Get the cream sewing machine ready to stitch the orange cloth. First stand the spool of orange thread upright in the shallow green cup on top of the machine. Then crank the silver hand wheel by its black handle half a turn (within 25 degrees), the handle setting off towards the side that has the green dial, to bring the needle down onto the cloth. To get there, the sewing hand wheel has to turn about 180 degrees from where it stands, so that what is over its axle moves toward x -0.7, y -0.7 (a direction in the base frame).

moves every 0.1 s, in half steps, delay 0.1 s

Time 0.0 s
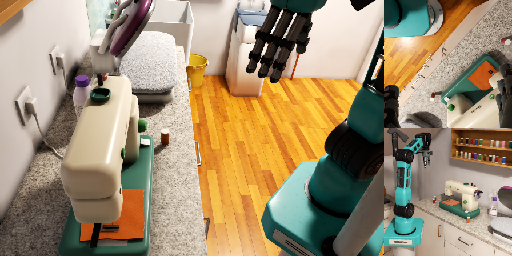C537 R539544358500600500434499424106t500436622i519562623m500562623r481562623

hold
R495512512500498502500t500503500i500496500m500496500r500496500
R487528533498492502500t500507500i500493500m500493500r500493500
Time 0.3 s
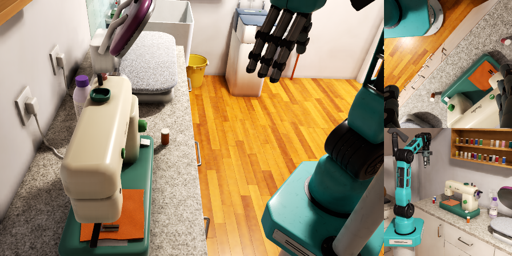C537 R538544359499600500435499424106t500436622i519562623m500562623r481562623

R481544552498488504500t500510500i500490500m500490500r500490500
R474556565501484506500t500511499i500490499m500490499r500490499
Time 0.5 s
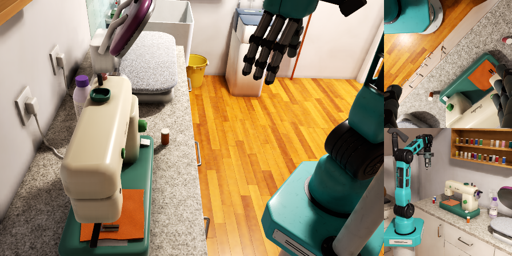C537 R537548363498600499438498422101t500441622i519557624m500557624r481557624

R470562571501482508500t500509499i500490499m500490499r500490499
R471568575501482508500t500508500i500490500m500490500r500490500
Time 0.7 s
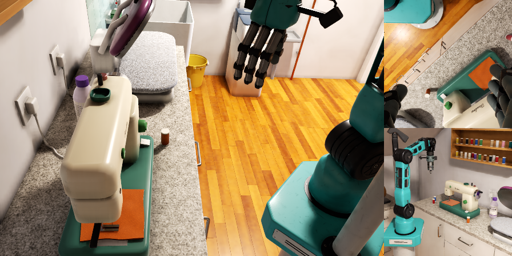C537 R534553369497600499441497419091t500446622i519552624m500552624r481552624

R471572579503480508500t500506500i500489500m500489500r500489500
R471568579503478508500t500506500i500488500m500488500r500488500
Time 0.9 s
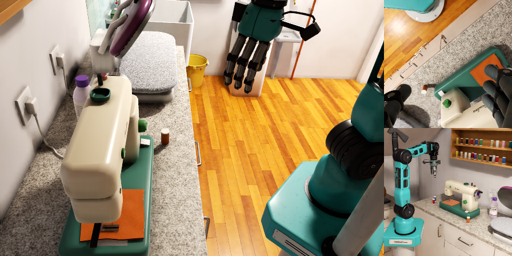C537 R530563379494600499449495414079t500451622i519544623m500544623r481544623

R469568581505478508500t500507500i500488500m500488500r500488500
R469566579505478508500t500508499i500495500m500495500r500495500
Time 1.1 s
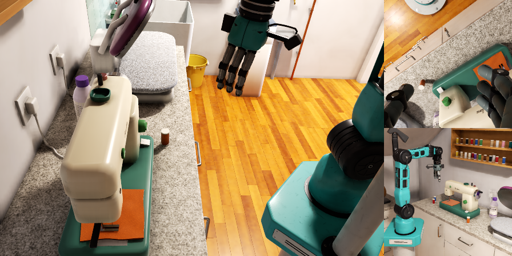C537 R527571388491600499457495410068t500454622i519537623m500537623r481537623

R469566579507478507500t500509499i500495500m500495500r500495500
R471568579509476507500t500510500i500496500m500496500r500496500
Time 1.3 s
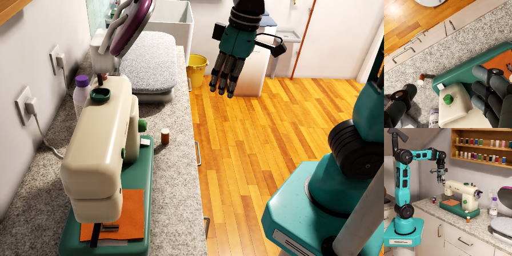C537 R524578397488599499465495407061t500458622i519533623m500533623r481533623

R473568579507474507500t500506500i500499500m500499500r500499500
R475566579503472510500t500503500i500496500m500496500r500496500
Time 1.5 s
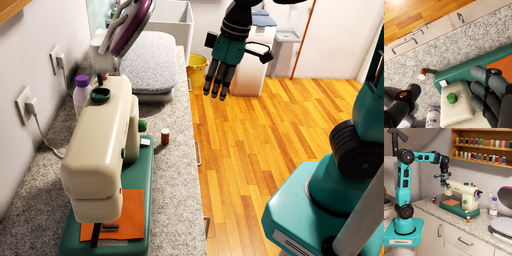C537 R521586406486599501474497403053t500463622i519531623m500531623r481531623

R473566579499470510500i500499500m500499500r500499500
R469568579499470512500t500504500i500499500m500499500r500499500
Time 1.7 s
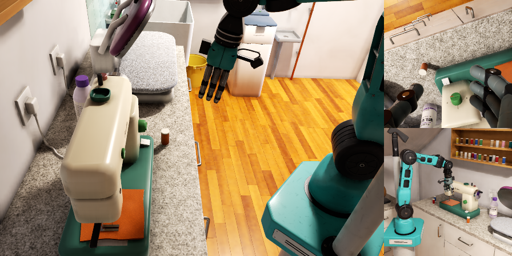C537 R518592413483599500482497402052t500464622i519531623m500531623r481531623

R467570579499468512500i500498500m500498500r500498500
R467572579501466514500t500509499i500495499m500495499r500495499
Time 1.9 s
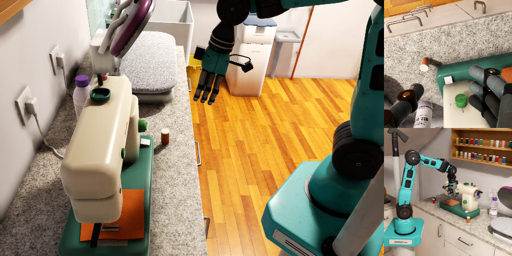C537 R514601424478597496497496400049t500466622i519530623m500530623r481530623

R468572573503466516500t500502500i500501500m500501500r500501500
R470572565503466514500i500501500m500501500r500501500
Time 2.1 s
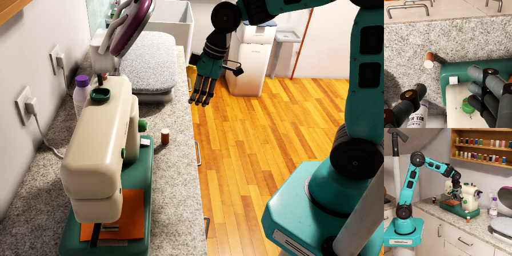C537 R511607431475597494508496400045t500468622i519528623m500528623r481528623

R471572555503468514500
R468572547503468512500t500499500i500501500m500501500r500501500
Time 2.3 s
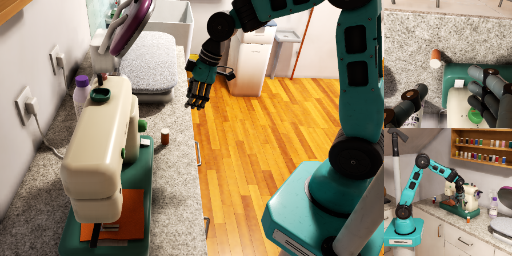C537 R507618440470595491524498403045t500469622i519529623m500529623r481529623

R471570537501478508500
R472570527497490506500
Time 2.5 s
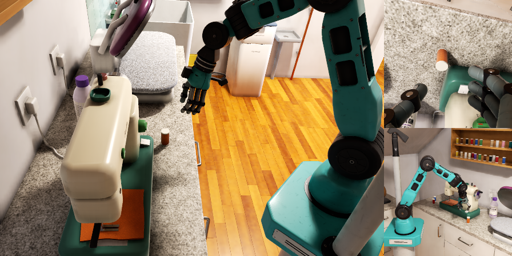C537 R504624443468594489533500406045t500469622i519529623m500529623r481529623

R477558512
R484544501
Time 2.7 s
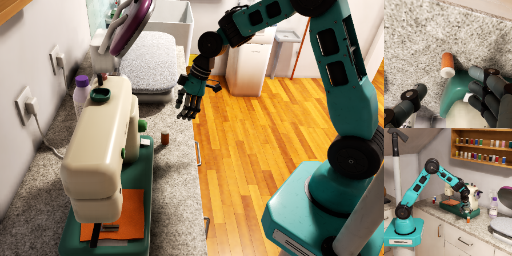C537 R501631447466593486537499407046t500469622i519529623m500529623r481529623

R492526497500500500500
R498512498
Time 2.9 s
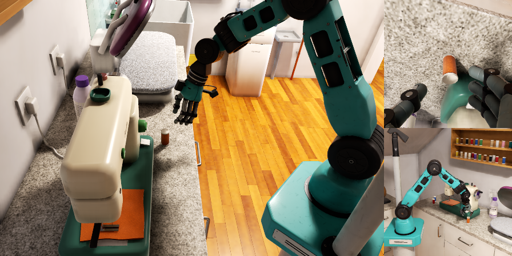C537 R499637447466593485538499407046t500469622i519529623m500529623r481529623

hold
hold
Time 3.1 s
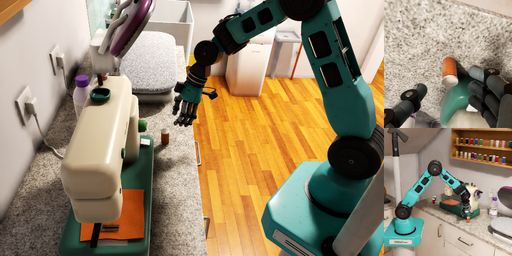C537 R499638447466593485538499407046t500469622i519529623m500529623r481529623

R498500498
R485514493
R473530488
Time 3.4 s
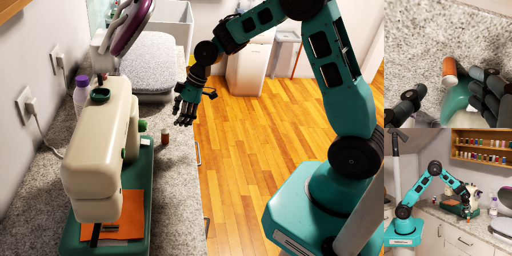C537 R498638447466593485538499407046t500469622i519529623m500529623r481529623

R469540485
R470542485
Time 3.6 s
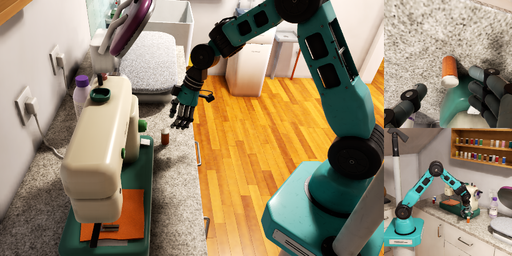C537 R495641445466593485538499407046t500469622i519529623m500529623r481529623

R477540488
R485536493
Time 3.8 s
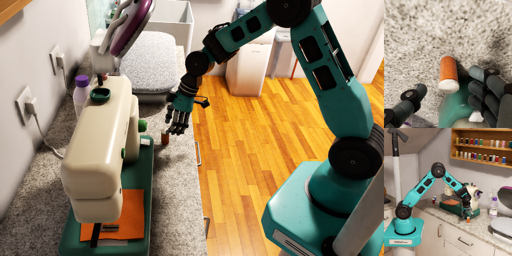C537 R493645444466593485538499407046t500469622i519529623m500529623r481529623

R491528495
R494518497
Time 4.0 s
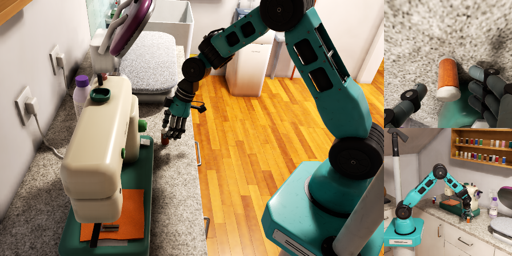C537 R490650443466593485538499407046t500469622i519529623m500529623r481529623

R496508498
hold
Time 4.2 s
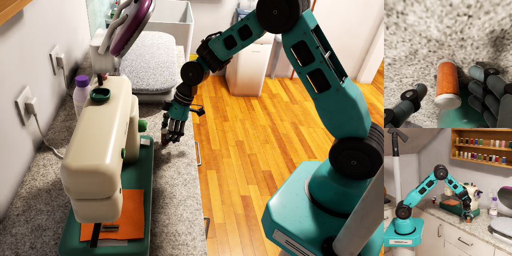C537 R490652442466593485538499407046t500469622i519529623m500529623r481529623

hold
Rt500502500i500498500m500498500r500498500
Rt500505500i500495500m500495500r500495500
Rt500509500i500492500m500492500r500492500
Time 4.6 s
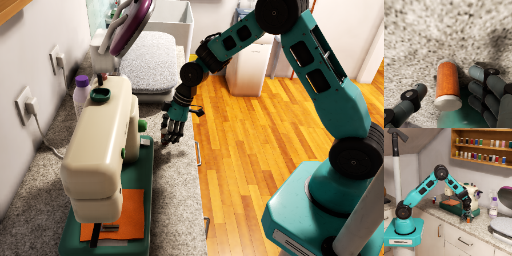C537 R489653442466593485538499407046t500469622i519529623m500529623r481529623

Rt500511500i500489500m500489500r500489500
Rt500512500i500489500m500489500r500489500
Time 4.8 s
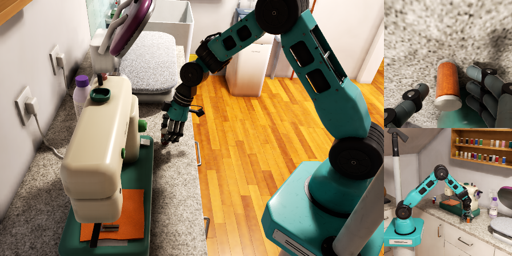C537 R489653442466593485538499407039t500472622i519526623m500526623r481526623

Rt500504499i500498500m500498500r500498500
Rt500501500i500499500m500499500r500499500
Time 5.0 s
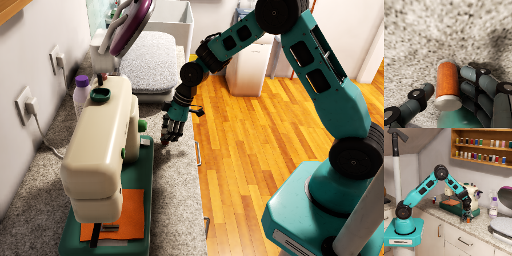C537 R489653442466593485538499407026t500479622i519519623m500519623r481519623

Rt500502500i500498500m500498500r500498500
Rt500502500i500499500m500499500r500499500
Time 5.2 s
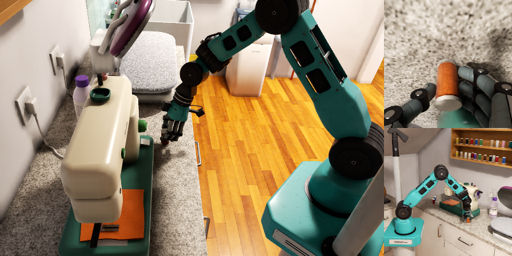C537 R489653442466593485538499407022t500481622i519517623m500517623r481517623

Rt500507498i500497499m500497499r500497499
Rt500502500i500498500m500498500r500498500
Rt500502500
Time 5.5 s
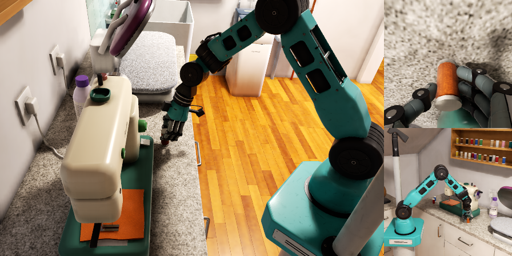C537 R489653442466593485538499407018t500484621i519516623m500516623r481516623

Rt500506498i500497499m500496499r500497499
Rt500511496i500494498m500493498r500494498
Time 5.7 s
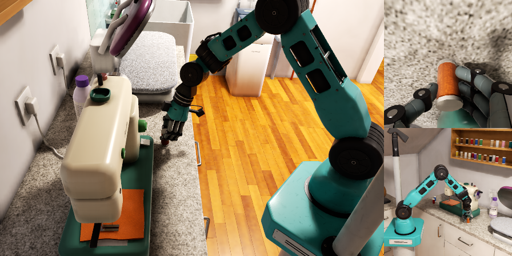C537 R489653442466593485538499407017t500484621i519515623m500516623r481515623

R500498500t500512495i500494498r500494498
R500482500i500495499m500492498r500495499
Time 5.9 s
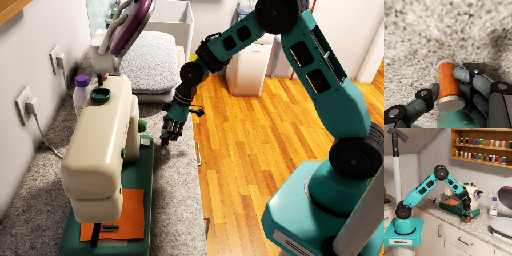C537 R489653442466593485538499407014t500487620i519512622m500516623r481512622

R500462498t500507498m500490497
R500440500500502500500t500505499i500499500m500491497r500498500
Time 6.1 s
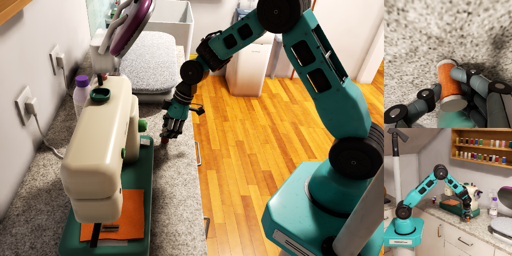C537 R489650442466593485538499407013t500489620i519509621m500516623r481511621

R500424500502506500500t500503500i500501501m500493498r500499500
R496410498506512497500t500501500i500502501m500494498r500501500
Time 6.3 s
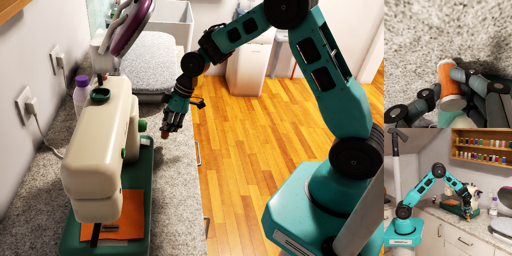C537 R489642442465593486536500407013t500488620i519509621m500516623r481510622

R491402495506518495500t500501500i500503501m500495499r500502501
R489398487506520495500t500499500m500496499
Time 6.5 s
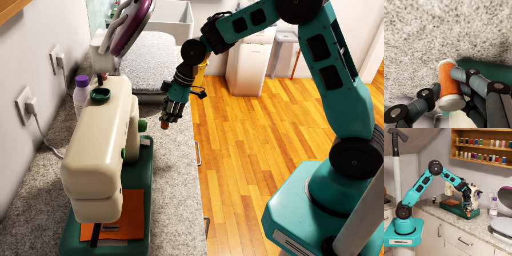C537 R489632442466593490531501405014t500487621i519510622m500516623r481511622

R488398481508520497500t500499500i500503501r500502501
R486400479508520497500t500499500
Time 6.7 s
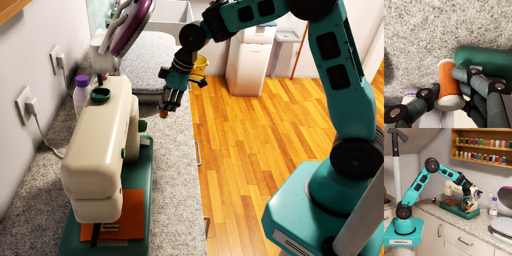C537 R488623441466594494525503403015t500487621i519511622m500516623r481512622

R484400481508522497500t500499500m500497499
R482398484508520499500r500501500
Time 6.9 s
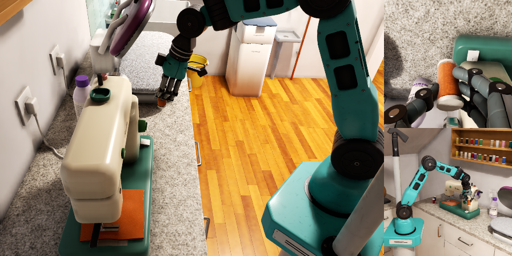C537 R486609438467595501516506401015t500485621i519513623m500515623r481512623

R480400484504518502500
R474404476500516502500t500502500
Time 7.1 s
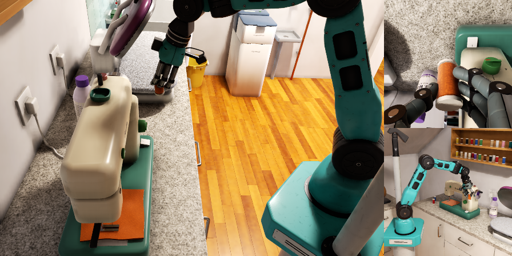C537 R484598437467594506508509401016t500484621i519513623m500515623r481513623

R467408469496512504500t500503499i500499500m500497499r500499500
R458418460494508505500t500504499
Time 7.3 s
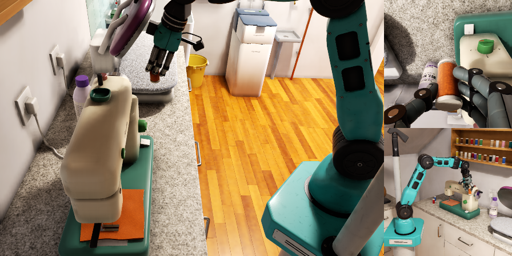C537 R481587434467594507502508400016t500485621i519513623m500515623r481513623

R449428450494508505500t500503499
R442448441494506505500
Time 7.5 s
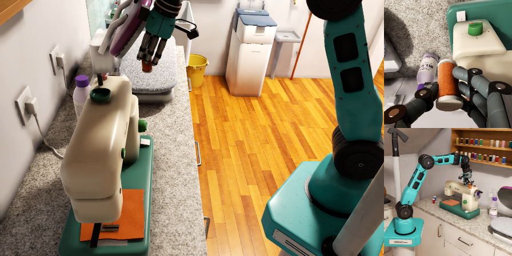C537 R476578429465594506499506400015t500485621i519512623m500515623r481512623

R440464437492502505500t500501500
R445480443492502503500i500501500m500498500r500501500
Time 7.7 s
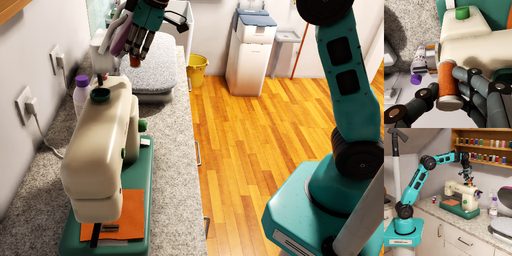C537 R469573422464593505497504400015t500485621i519512623m500515623r481512623

R455490452494502503500
R464498461t500501500
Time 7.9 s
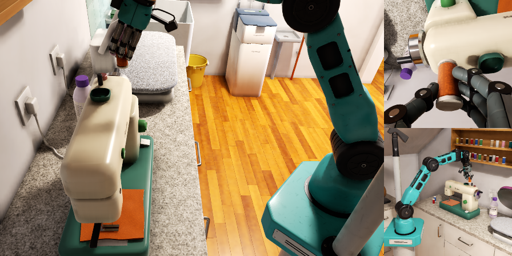C537 R465571417463593503496501400015t500485621i519512623m500515623r481512623

R473500472498500500500
R485500485
